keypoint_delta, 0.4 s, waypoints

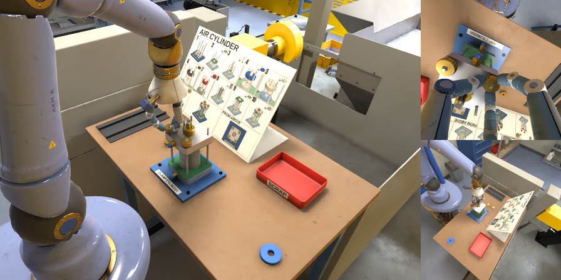R -90 483 640, 0 100 0, -57 0 82, 19, tips 0 -17 145, 16 9 145, -15 7 145. Base. Camera 646, 2 64 77, 100 -3 0

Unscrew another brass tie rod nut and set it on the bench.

R500499499498500518502500482t500519489i471484480m529486480 B500500500
